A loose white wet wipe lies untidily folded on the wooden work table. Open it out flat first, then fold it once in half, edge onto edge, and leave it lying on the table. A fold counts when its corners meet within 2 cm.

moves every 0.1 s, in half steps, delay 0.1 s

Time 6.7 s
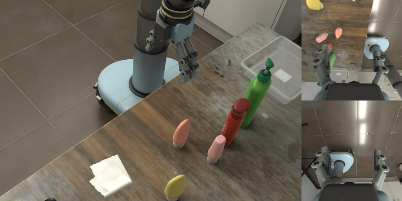C551 R365683480500600500431500572104e420602533 L521637391500600501431500572104e564520421

hold
L500498498497494505500
L500496492490486516500
L500494490484482523500
L500492490484480525500
L498492489484480523500
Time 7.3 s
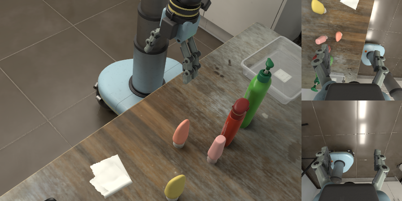C551 R365683480500600500431500572104e420601532 L521636389487599491423496564104e578524422

L497492487484480523500
L498492489484480523500
L500492490486478525500
R502496500 L500494490486480523500
L503494488487482519500
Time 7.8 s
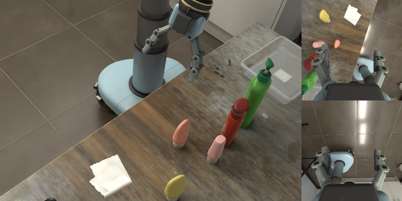C551 R365683480500600500431500572104e420601532 L520634386470592474415486550104e601541425

L500502492490484516500e589680542
L494522499497482514500e560718550
L491544502501480513500e518692544
L491554504503480511500
L489550502506478508496
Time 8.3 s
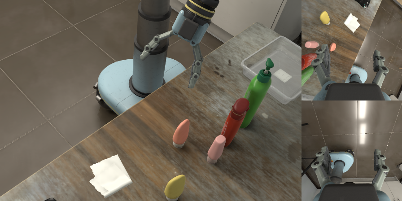C551 R365683480500600500431500572104e420602533 L518640385463587466410476536104e612584435

L480536491512470503500
L464518479517464498493
L453510474520462495500
L450508476522462493496
R500500502 L452508476523460491500
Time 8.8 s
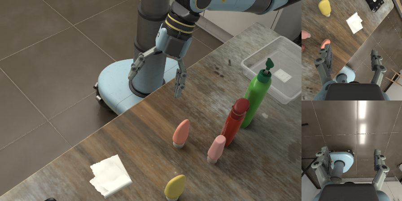C551 R365683480500600500431500572104e420602533 L510646379474592470404474503090e587618440

L452506476521460491496
L453506474521460491500
L453506474520460493495
L455506475520460493500
L455506475520460493496
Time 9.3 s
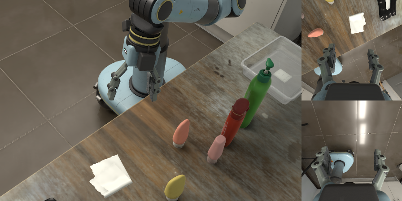C551 R365683480500600500431500572104e420602533 L497648372489598482408483464081e553622437

L455506475520460493500
L455504473520458493496
L455504473520460493500
L459504476518462492500
L475502486511476497500
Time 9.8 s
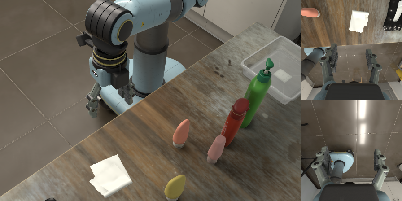C551 R365683480500600500431500572104e420602533 L485649365499600500426499432073e529607431

L493498494502490499500
L505498497
hold
L502502499
R500508500e500510500 L500508500e502510500
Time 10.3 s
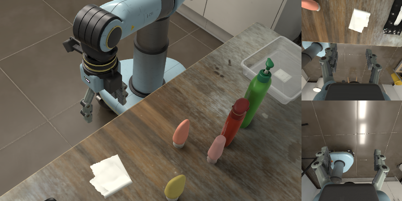C551 R365683480500600500431500572104e420602533 L484649364500600501429500429073e527605430

R500522502e500526500 L502520500e500522498
R501538502e501544502 L502536500e500538498
R500548500e499542498 L500550500e500546500
R500556500e494532492 L500556500e500550500
R500548500e497540497 L500550500e500548500
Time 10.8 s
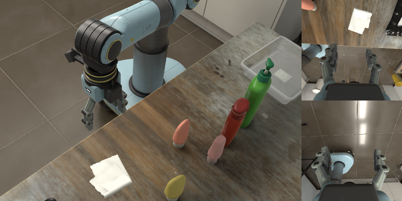C551 R365693480500600500431500572104e419610532 L484660364500600501429500429073e527614430

R500542500e501552502 L502542500e500544498
R500540500e503556503 L501538502e500544498
R502540500e503556503 L501538502e500546498
R500538500e503556503 L500538500e500544498
R500538500e503556503 L500538500e500544498
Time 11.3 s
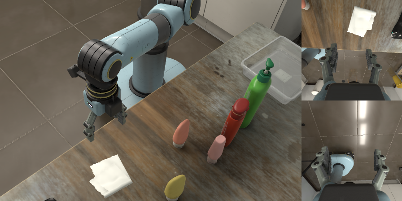C551 R365704480500600500431500572104e420623533 L484671364500600501429500429073e528626430

R500538500e503556503 L500538500e500544498
R502540500e503556503 L500538500e500546498
R500532500e505560505 L502532500e501544496
R500520500e507556506 L502520500e501538496
hold
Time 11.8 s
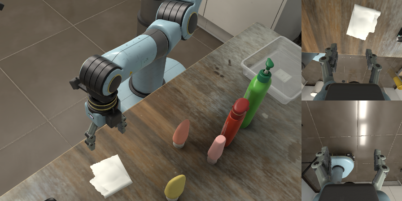C551 R365713480500600500431500572104e421638534 L484679364500600501429500429073e528637429

L500498500
hold
hold
hold
L499514496500500500490
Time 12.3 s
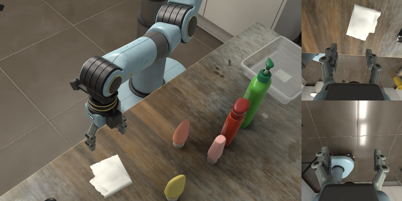C551 R365713480500600500431500572104e421639534 L484679364500600501429500429073e528637429

L500526492500498500480
L501532488
L501532486500498500484
L499530487
L498532489500498502493
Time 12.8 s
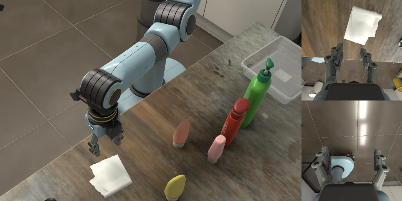C551 R365713480500600500431500572104e421639534 L484687361500600502430501428044e526635428

L500538492
L502544492
L501540496498500500500
L500532500
L500524500
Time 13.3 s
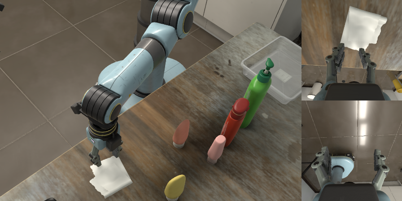C551 R365713480500600500431500572104e421639534 L484697359499600501431500428040e524633428

L500518500
L500510500
hold
L501502502
hold
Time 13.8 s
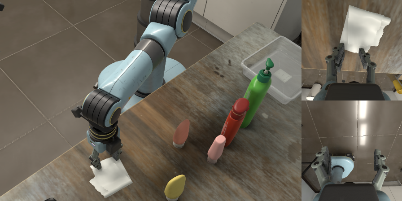C551 R365713480500600500431500572104e421639534 L484699359499600501431500428040e524632428

hold
L500504502
L500508502
hold
hold
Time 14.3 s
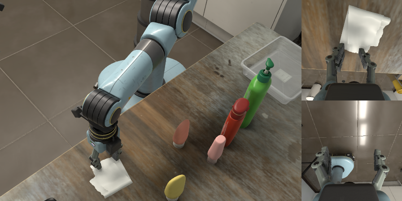C551 R365713480500600500431500572104e421639534 L484699359499600500431500428040e524632428

L501508502
L503508503502504500500
L512506511502526500500
L522506518502550500500
L528506521502562500500
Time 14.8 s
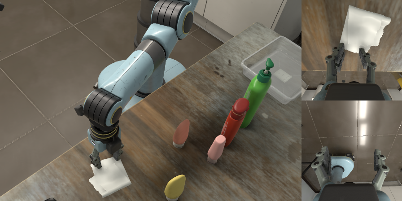C551 R365713480500600500431500572104e421639534 L486699361499600500419499441040e527637429

L530506520502566499500
L529506517502566499500
L528506513502566500500
L528506511502566500500
L529506507502566499500
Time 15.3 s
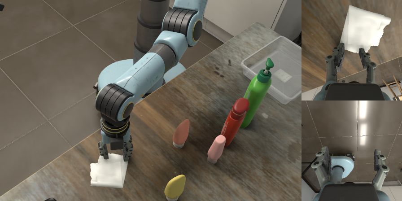C551 R365713480500600500431500572104e421639534 L492699364499600500400499495040e534644432

L526506504502566499500
L524506502502566499500
L523506499502566499500
L521506497502566500500
L517506496500566500500
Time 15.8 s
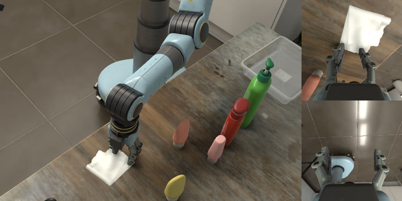C551 R365713480500600500431500572104e421639534 L497699364500600501414500551040e538645432

L514506493500566500500
L510506492500566498500
L509506490502566499500
L505506489502566500500
L502506490500566500500
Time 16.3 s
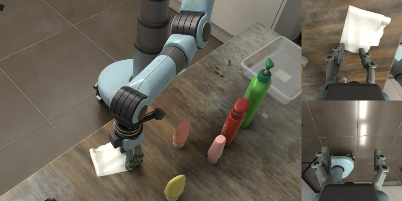C551 R365713480500600500431500572104e421639534 L499699361501600500456500590039e539644430

L498506491500566500500
L496506491500566498500
L492506490500566500500
L489506493500566500500
L485506494500566500500
